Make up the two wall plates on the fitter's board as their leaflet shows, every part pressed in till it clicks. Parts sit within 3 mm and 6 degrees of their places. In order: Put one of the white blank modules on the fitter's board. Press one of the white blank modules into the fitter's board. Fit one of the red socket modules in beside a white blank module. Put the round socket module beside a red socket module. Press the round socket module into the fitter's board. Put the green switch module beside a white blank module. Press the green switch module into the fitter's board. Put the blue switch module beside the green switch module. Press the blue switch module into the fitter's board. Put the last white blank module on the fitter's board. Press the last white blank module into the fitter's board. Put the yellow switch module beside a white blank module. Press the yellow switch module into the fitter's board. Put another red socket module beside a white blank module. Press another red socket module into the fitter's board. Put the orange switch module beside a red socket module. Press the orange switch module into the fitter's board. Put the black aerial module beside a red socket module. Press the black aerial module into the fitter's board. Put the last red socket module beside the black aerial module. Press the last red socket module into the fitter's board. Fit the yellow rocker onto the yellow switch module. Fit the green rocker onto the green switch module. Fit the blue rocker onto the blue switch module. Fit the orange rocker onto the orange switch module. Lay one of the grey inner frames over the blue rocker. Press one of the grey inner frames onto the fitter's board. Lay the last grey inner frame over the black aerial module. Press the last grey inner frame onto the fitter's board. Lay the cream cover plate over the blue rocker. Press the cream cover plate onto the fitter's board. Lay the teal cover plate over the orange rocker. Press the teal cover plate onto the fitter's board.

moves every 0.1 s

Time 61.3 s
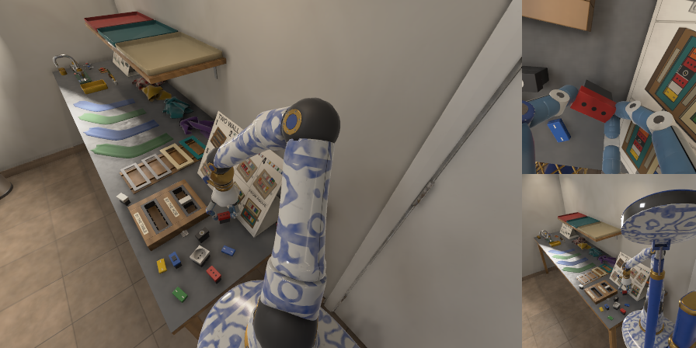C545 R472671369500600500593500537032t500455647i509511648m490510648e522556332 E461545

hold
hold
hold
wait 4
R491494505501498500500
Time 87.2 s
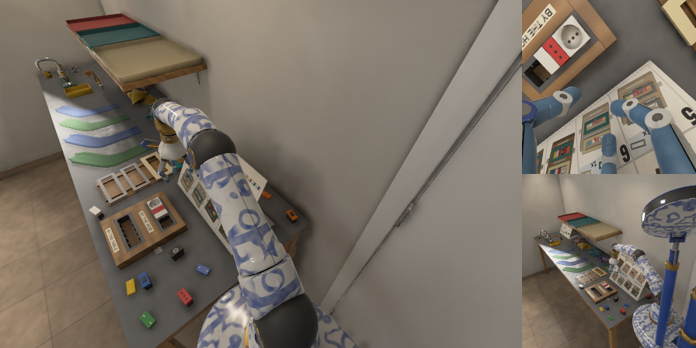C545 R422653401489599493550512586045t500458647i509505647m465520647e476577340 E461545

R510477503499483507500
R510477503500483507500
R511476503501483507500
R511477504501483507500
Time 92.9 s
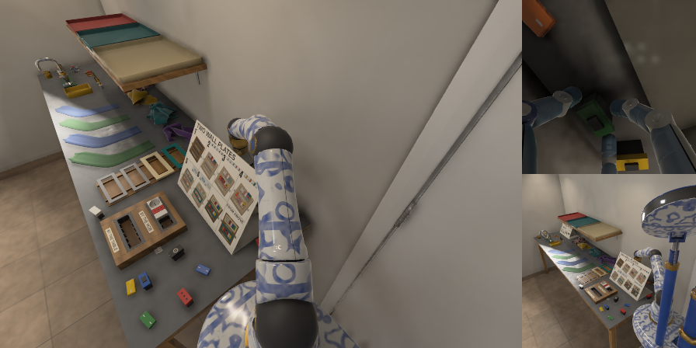C545 R483680423504600503405503531046t500458647i509505647m465521647e506582352 E461545

hold
Rt500506500m504498500
Rt500506500m504497500
Rt500506500m504497500
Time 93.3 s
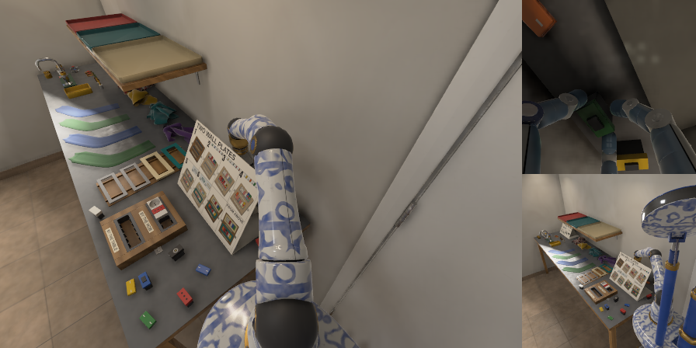C545 R483680423504600503405503531039t500465647i509505647m468519647e506582352 E461545

Rt500504500m504497500
Rt500503500m504498500
Rt500504499m505497499
Rt500506499m505496499
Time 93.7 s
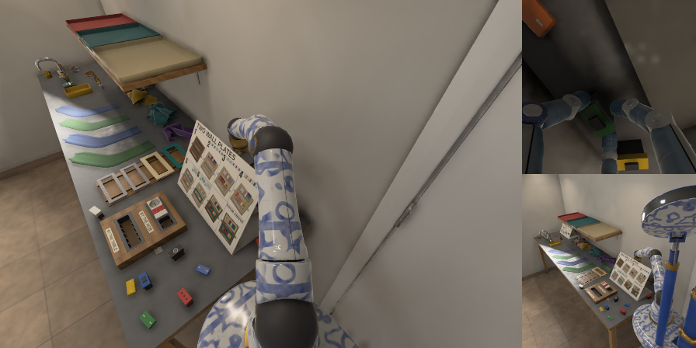C545 R483680423504600503405503531034t500469647i509505647m471518647e506582352 E461545

Rt500507498
Rm504494499
Rm504493499
R500498499
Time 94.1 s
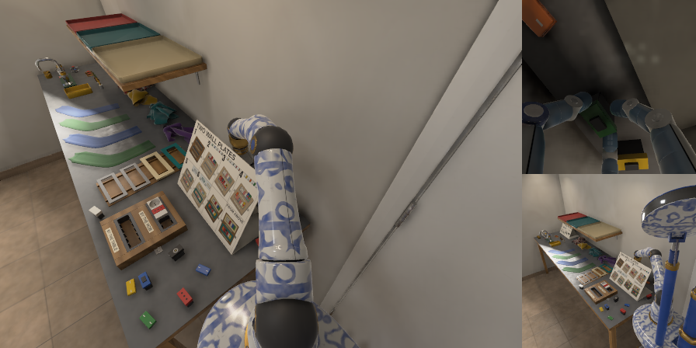C545 R483680423504600503405502531033t500470647i509505647m471518648e506582352 E461545

R500492499
R500485500
R500483500
R500485500
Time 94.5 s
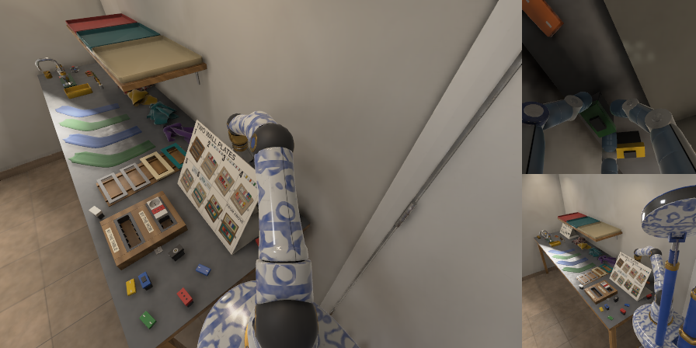C545 R483674422504600503405502531033t500470647i509505647m470518648e507580350 E461545

R500491500
hold
hold
hold
R500499500
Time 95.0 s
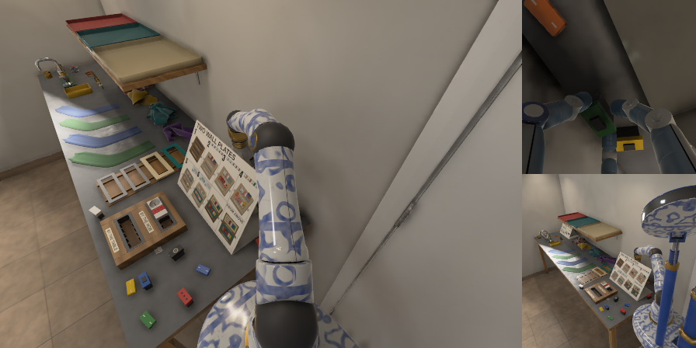C545 R483672423504600503405503531033t500470647i509505647m470518648e507579350 E461545

R500493500501499499500
R501482500502499499500
R502469501502499500500
R503458501503498500500
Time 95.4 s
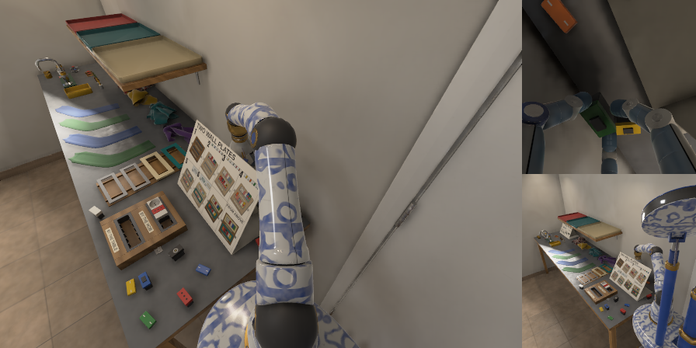C545 R483662423504600506404502529033t500470647i509505647m470518648e507574347 E461545

R502452500502499500500e506480487
R500450498501502501500
R499449498500504502500
R495448495499506503500
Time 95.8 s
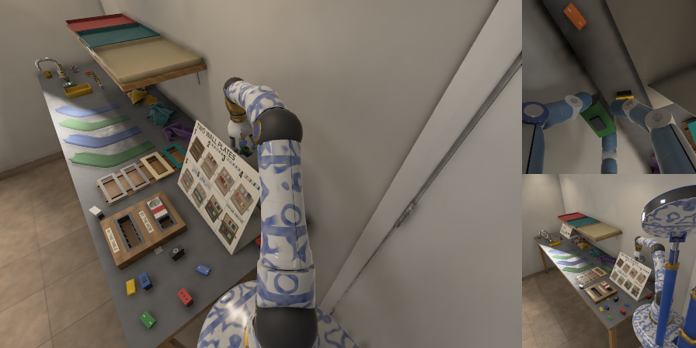C545 R483640422502600508405500533033t500470647i509505647m470518648e509566342 E461545

R491450492497509503500
R488452489496511503500
R484455486496513503500
R480459483495516502500
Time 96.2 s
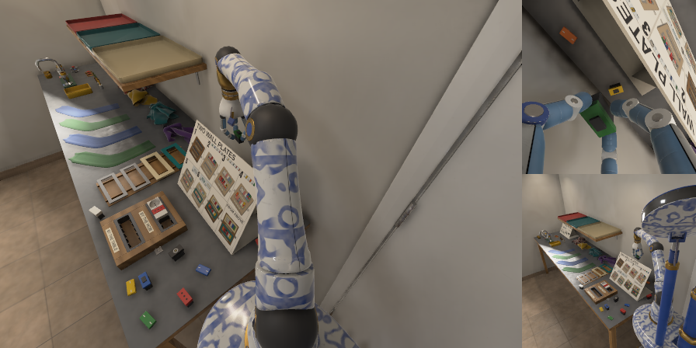C545 R477619417499600503413498549033t500470647i509505647m470518648e505562339 E461545

R476466480495518501500
R474474479496518500500
R474481478496517500500
R473489478496517499500
